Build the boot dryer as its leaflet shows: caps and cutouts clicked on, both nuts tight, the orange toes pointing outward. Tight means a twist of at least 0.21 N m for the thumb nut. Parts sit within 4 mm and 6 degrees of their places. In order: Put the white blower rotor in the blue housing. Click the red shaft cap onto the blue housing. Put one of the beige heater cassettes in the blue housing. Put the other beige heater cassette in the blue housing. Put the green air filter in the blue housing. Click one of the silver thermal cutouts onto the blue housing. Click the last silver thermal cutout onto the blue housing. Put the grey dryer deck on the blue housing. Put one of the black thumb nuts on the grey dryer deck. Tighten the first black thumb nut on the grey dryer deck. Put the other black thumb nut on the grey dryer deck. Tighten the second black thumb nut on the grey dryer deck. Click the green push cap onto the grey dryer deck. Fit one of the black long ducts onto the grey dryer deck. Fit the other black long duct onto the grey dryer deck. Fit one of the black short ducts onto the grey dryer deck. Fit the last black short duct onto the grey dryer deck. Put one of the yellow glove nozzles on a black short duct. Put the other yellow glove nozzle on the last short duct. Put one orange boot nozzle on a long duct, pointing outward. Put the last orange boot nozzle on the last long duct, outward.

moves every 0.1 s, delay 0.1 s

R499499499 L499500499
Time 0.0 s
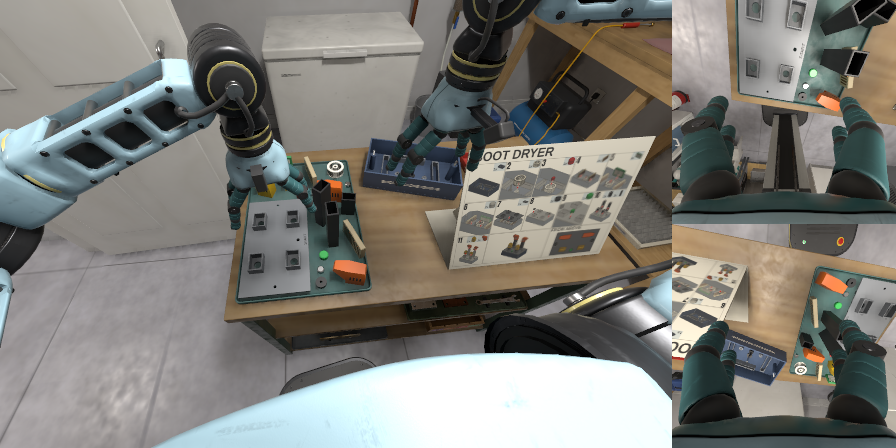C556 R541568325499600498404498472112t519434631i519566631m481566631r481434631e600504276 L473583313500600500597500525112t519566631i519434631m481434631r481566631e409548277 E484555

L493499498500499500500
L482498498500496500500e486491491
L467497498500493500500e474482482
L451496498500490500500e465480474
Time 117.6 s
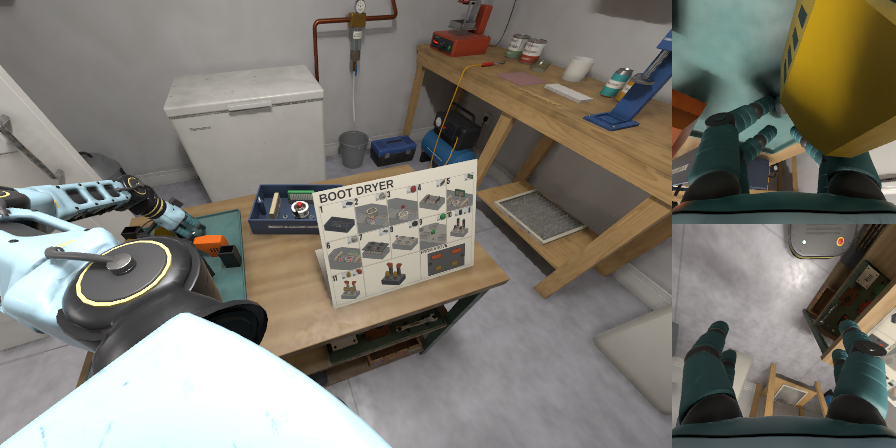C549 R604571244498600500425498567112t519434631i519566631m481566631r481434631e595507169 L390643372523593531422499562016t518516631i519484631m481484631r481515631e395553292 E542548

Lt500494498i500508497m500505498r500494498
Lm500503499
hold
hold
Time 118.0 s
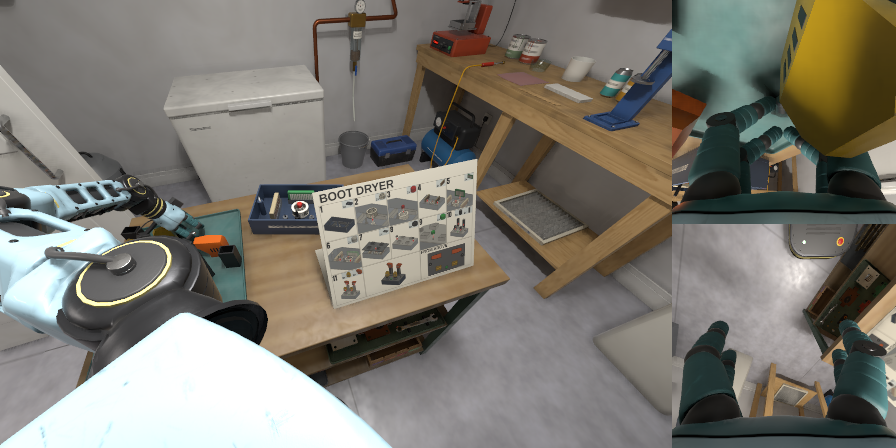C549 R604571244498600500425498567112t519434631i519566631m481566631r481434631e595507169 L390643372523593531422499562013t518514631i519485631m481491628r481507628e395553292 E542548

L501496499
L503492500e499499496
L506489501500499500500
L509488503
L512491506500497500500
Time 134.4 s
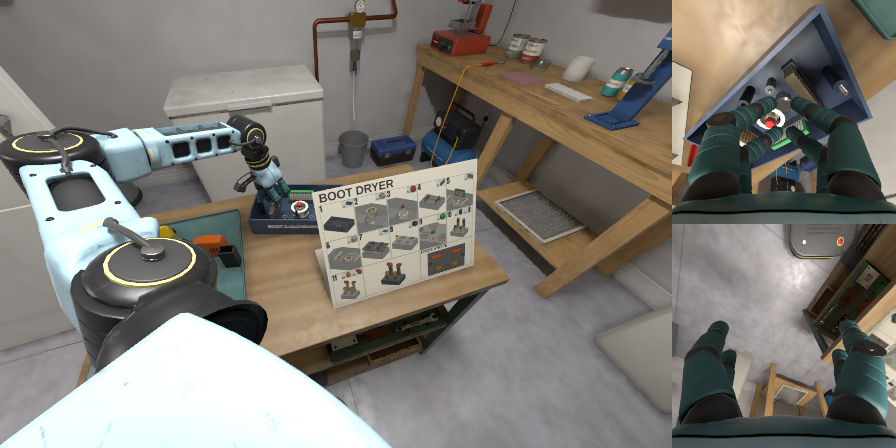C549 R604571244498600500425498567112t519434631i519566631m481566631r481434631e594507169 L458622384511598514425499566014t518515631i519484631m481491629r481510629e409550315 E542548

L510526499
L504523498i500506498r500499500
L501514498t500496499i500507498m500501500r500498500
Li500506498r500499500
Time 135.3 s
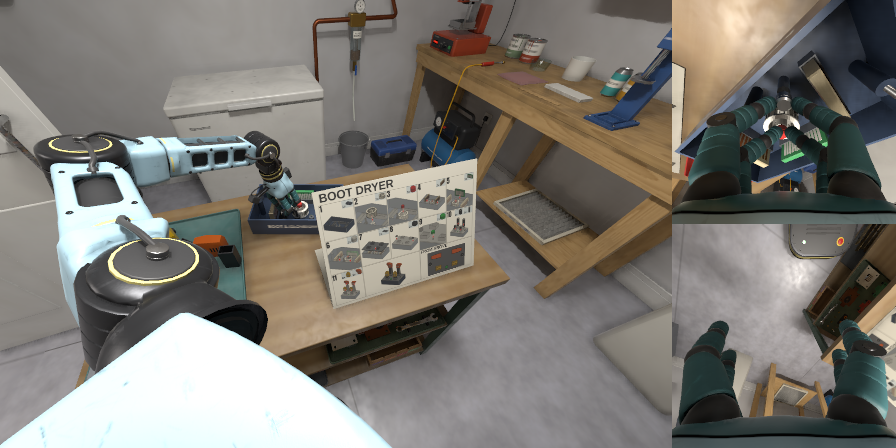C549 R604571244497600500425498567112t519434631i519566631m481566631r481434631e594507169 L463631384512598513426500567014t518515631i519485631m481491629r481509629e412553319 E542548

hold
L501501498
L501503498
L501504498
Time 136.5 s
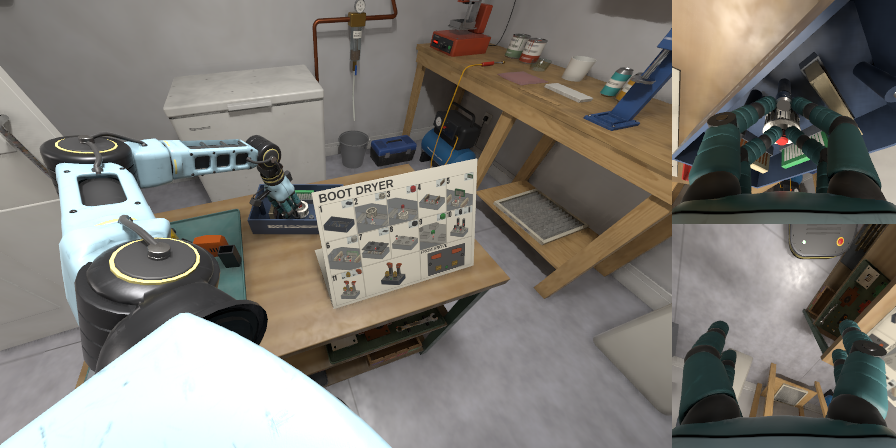C549 R604571244497600500425498567112t519434631i519566631m481566631r481434631e594507169 L463634384512598513426500567014t518515631i519484631m481491629r481509629e413554319 E542548

L500500499t500496498i500508497m500502499r500498499
L500501499t500493497i500512495m500507497r500494497
Lt500491496i500515493m500510496r500491496
L500501499t500491497i500515494
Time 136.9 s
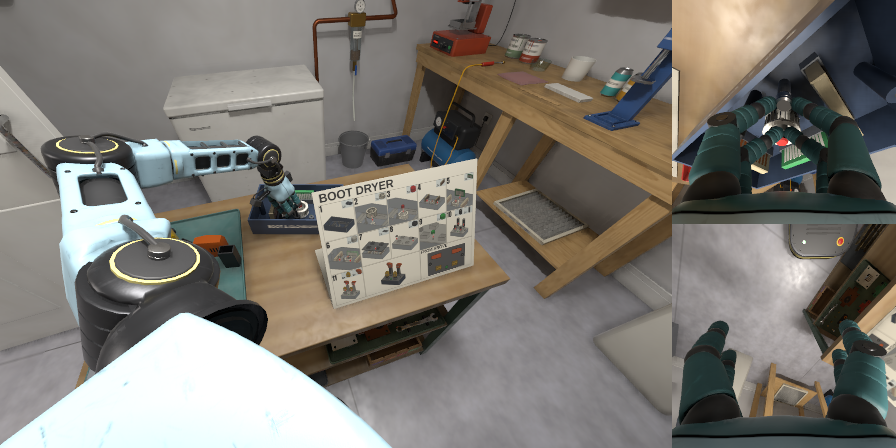C549 R604571244497600500425498567112t519434631i519566631m481566631r481434631e594507169 L463634384512598513426500567013t518514630i519485631m481493628r481507628e413554320 E542548

L500501499
L499501498
Lm500506497
L499501499t500490496i500516493m500507496r500492496
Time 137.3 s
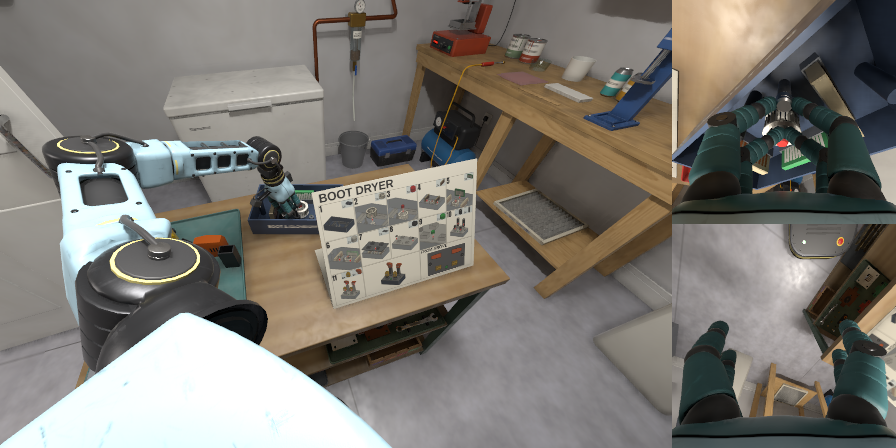C549 R604571244497600500425498567112t519434631i519566631m481566631r481434631e594507169 L463635384512598513426500567012t518514630i519485631m481494628r481507628e413554320 E542548

L500501499t500488495i500519491m500510494r500489495
Lt500486494i500522490m500513493r500486493
Lt500484493i500525487m500516491r500484491
Lt500482492i500527486m500518490r500481490
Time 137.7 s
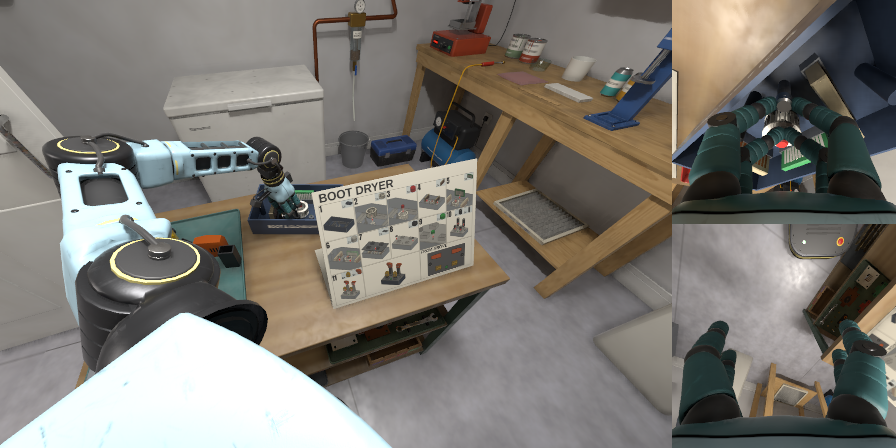C549 R604571244497600500425498567112t519434631i519566631m481566631r481434631e594507169 L463635384512598513426500567011t518514630i519486630m481495628r481505628e413554320 E542548

Lt500480490i500530483m500521487r500479487
hold
L500501499t500480491
L500502499t500481491
hold
L500503499
hold
L500504499
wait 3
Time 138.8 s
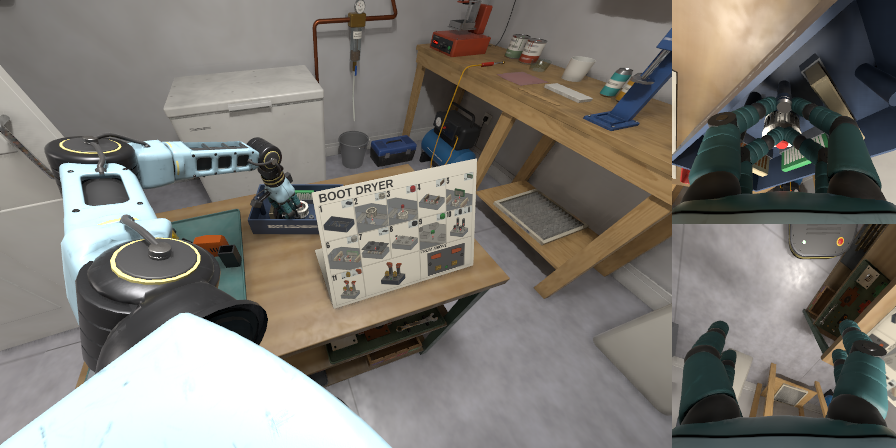C549 R604571244497600500425498567112t519434631i519566631m481566631r481434631e594507169 L463635384512598513426500567011t518513630i519486630m481495628r481505627e413554320 E542548

hold
L500503499
hold
L500504499
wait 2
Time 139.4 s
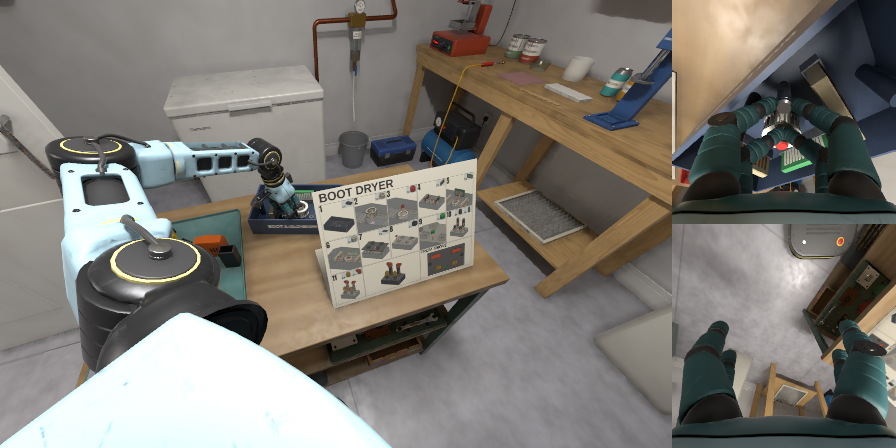C549 R604571244497600500425498567112t519434631i519566631m481566631r481434631e594507169 L463636384512598513426500567010t518513630i519486630m481495628r481505627e413554320 E542548

hold
L500502499
L500500499
L500499499
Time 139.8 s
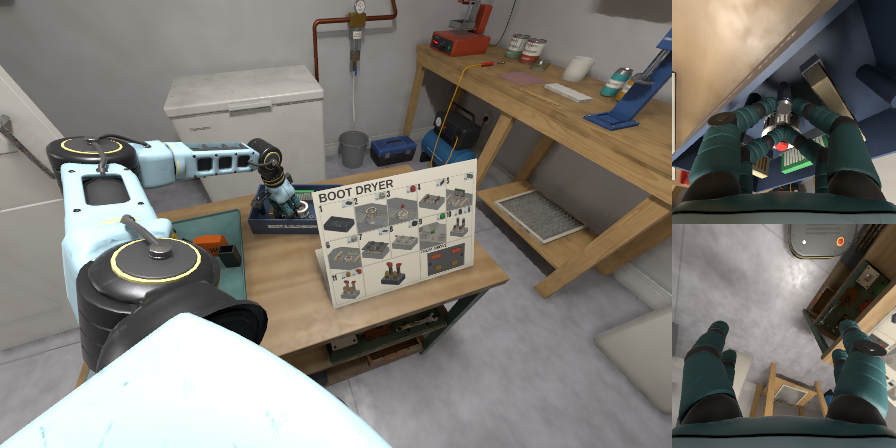C549 R604571244497600500425498567112t519434631i519566631m481566631r481434631e594507169 L463636384512598513426500567010t518513630i519487630m481495628r481505627e413554320 E542548

L500498499
L500497499
L500496499
Lt501487495i499522490m500513493r500487493
L500496499t501492498i499513495m500505498r500495498
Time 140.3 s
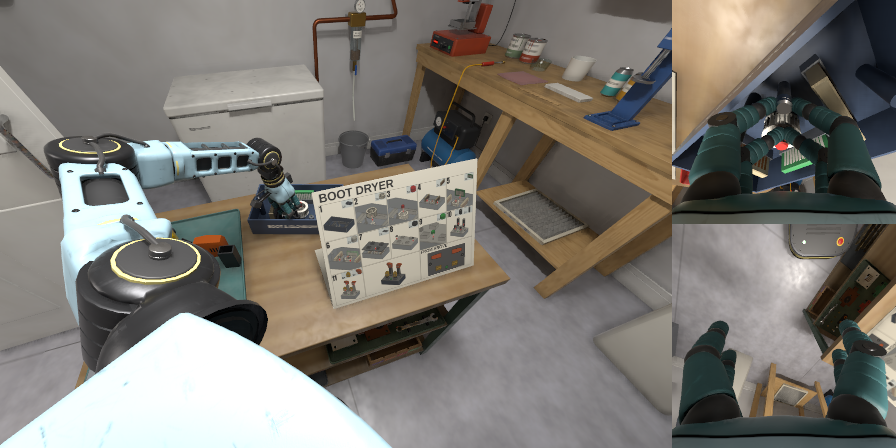C549 R604571244497600500425498567112t519434631i519566631m481566631r481434631e594507169 L463635384512598513426500567010t518513630i519486630m481495628r481505627e413554320 E542548

Lt501490497i499517493m500508496r500492496
Lt500488495i499520490m500512494r500489494
Lt500485494i499524488m500515492r500485492
Lt500483492i499526486m500518490r500483490
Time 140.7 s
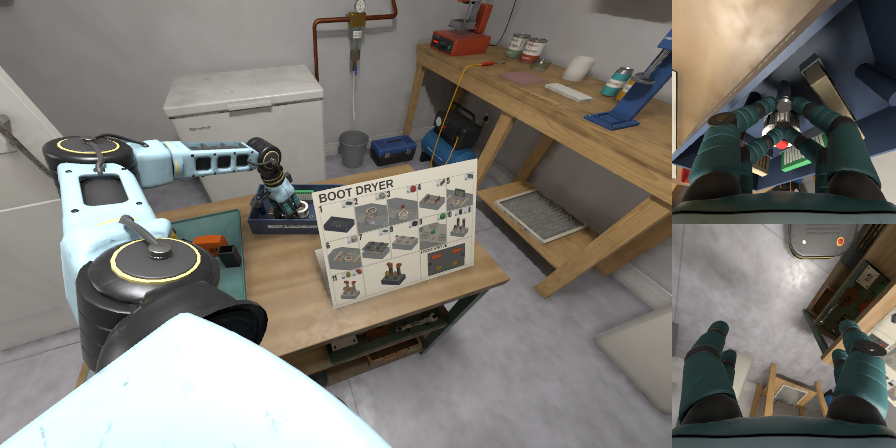C549 R604571244498600500425498567112t519434631i519566631m481566631r481434631e594507168 L463635384512598513426500567012t519514631i519486631m481494628r481506628e413554319 E542548

Lt500482491i499529483m500520487r500480488
Lt500481491i499530482m500521487r500479487
Lt500486494i500524488m500516491r500484491
Lt500495498i500508497m500506497r500495497
L500498498t500501500i500499500m500499500r500501500
Lt500503500i500497500m500497500r500503500
L500499498t500505500i500496500m500495500r500504500
hold
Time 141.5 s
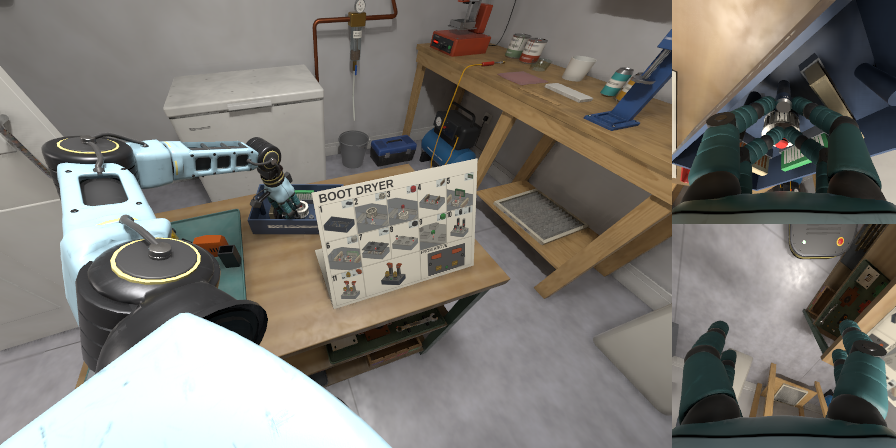C549 R604571244497600500425498567112t519434631i519566631m481566631r481434631e594507169 L463635384512598514426500567015t519515631i519483631m481493628r481508628e413554319 E542548

hold
Lm500494502r500506502
Lm500493502r500507502
Lm500493502r500507502
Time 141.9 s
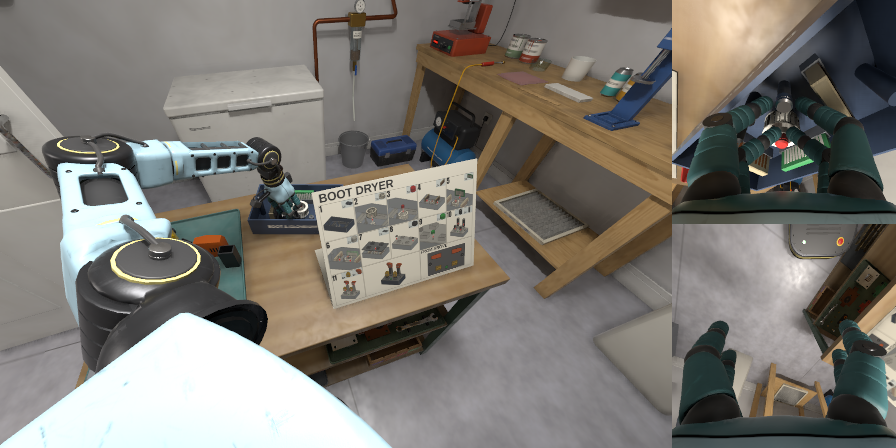C549 R604571244497600500425498567112t519434631i519566631m481566631r481434631e594507169 L463635384512598513426500567022t519519630i519481631m481489628r481511628e413554320 E542548

Lt500501501m500494502r500505502
Lr500504501
hold
L500498499
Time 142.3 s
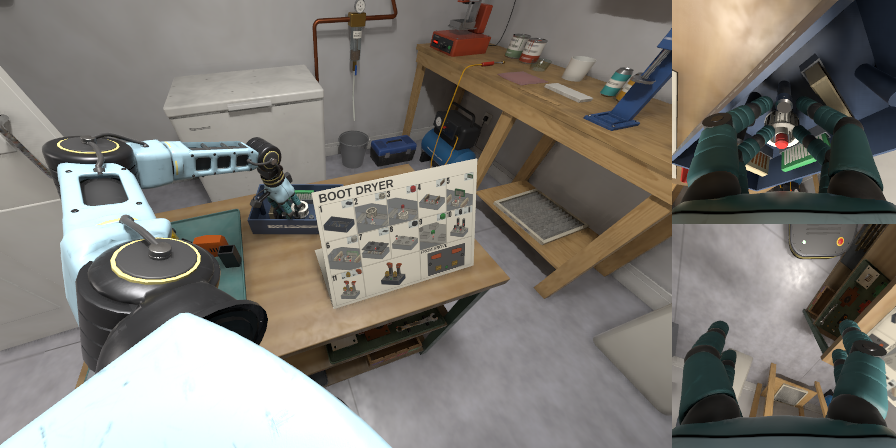C549 R604571244497600500425498567112t519434631i519566631m481566631r481434631e594507169 L463635384512598513426500567023t519520631i519481631m481482631r481518631e413554320 E542548

L500492499
L500483498
L500472498
L499464497500501501500
L498466496500507501500
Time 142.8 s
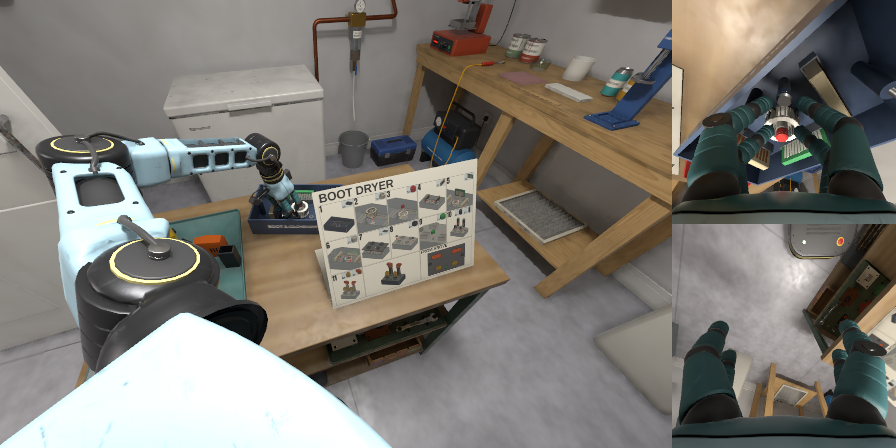C549 R604571244497600500425498567112t519434631i519566631m481566631r481434631e594507169 L463631384512598514426500567023t519520631i519481631m481481631r481519631e412553319 E542548

L496473494500514501500
L494482492499521502500
L493488491499524502500
L493491490499525502500
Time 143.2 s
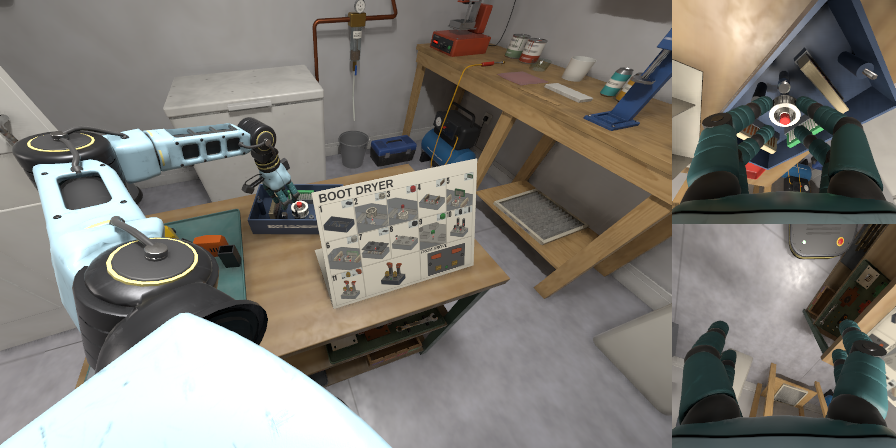C549 R604571244497600500425498567112t519434631i519566631m481566631r481434631e594507169 L462622383512598512434499575023t519520631i519481631m481481631r481519631e410551317 E542548

L493491489499525501500
L493491489499525502500e494500494
L493490489499526502500
L493490490499526502500
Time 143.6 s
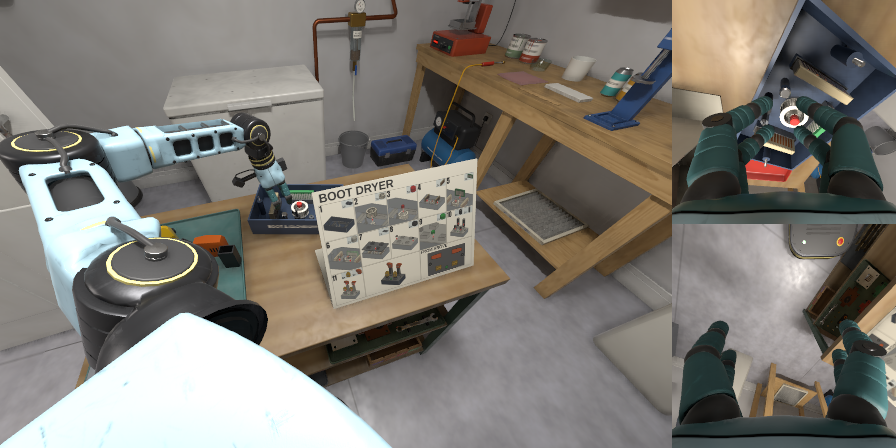C549 R604571244497600500425498567112t519434631i519566631m481566631r481434631e594507169 L460619379513599508456499590023t519520631i519481631m481481631r481520631e408549315 E542548

L493490490499526502500
L493491489500526502500
L492492489500526502500
L492492489500526502500
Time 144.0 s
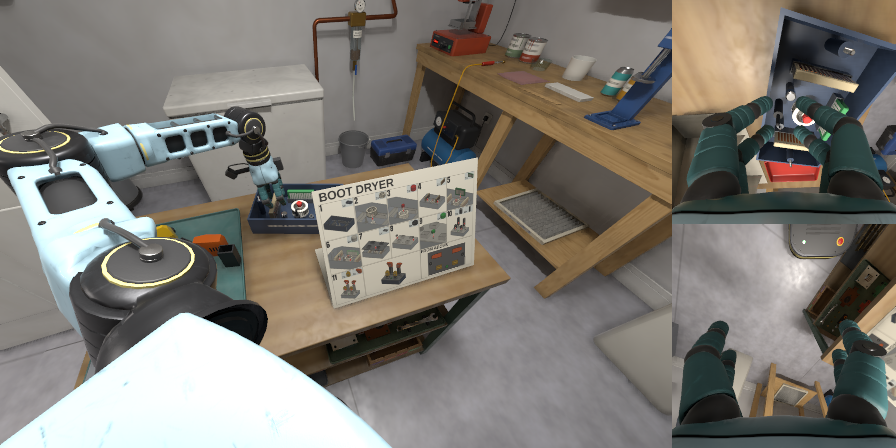C549 R604570244497600500425498567112t519434631i519566631m481566631r481434631e594506169 L458616376512599503483499599023t519520631i519481631m481481631r481520631e407548313 E542548

L492491490500526502500
L493491490500526502500
L494492489500526502500
L493492489500526502500
